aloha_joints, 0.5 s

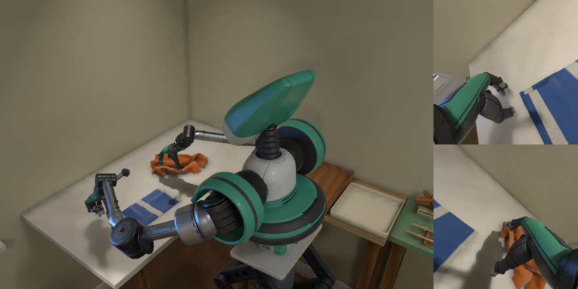R joints 56 35 -52 86 36 -69 36, 620 -166 91, 0 0 -100, 100 7 0, 96, tips 15 -10 124, 24 104 125, 6 104 125, -10 40 66, -21 39 59. L joints 63 32 -60 70 46 -67 33, 638 197 54, -15 0 -99, -99 0 15, 31, tips 15 -24 124, 23 -70 125, 6 -70 125, -10 -40 66, -22 -39 60. Torso joints 275. Base. Camera -424 848 1072, 52 -68 -51, -79 -61 0
[1.107, 0.558, -1.040, 1.214, 0.800, -1.165, 0.578, 0.33, 0.015, -0.024, 0.124, 0.023, -0.070, 0.125, 0.006, -0.070, 0.125, -0.010, -0.040, 0.066, -0.022, -0.039, 0.060, 0.984, 0.609, -0.912, 1.504, 0.635, -1.202, 0.636, 1.00, 0.015, -0.010, 0.124, 0.024, 0.104, 0.125, 0.006, 0.104, 0.125, -0.010, 0.040, 0.066, -0.021, 0.039, 0.059, 0.275, 0.000, 0.000, 0.000]

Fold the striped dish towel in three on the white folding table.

[1.006, 0.678, -1.038, 1.515, 0.721, -1.200, 0.738, 0.60, 0.015, -0.011, 0.124, 0.023, -0.083, 0.125, 0.006, -0.083, 0.125, -0.010, -0.040, 0.066, -0.021, -0.039, 0.060, 0.919, 0.610, -0.933, 1.681, 0.544, -1.287, 0.790, 0.73, 0.015, 0.008, 0.124, 0.024, 0.090, 0.125, 0.006, 0.089, 0.125, -0.010, 0.040, 0.066, -0.020, 0.039, 0.060, 0.275, 0.000, 0.000, 0.000]
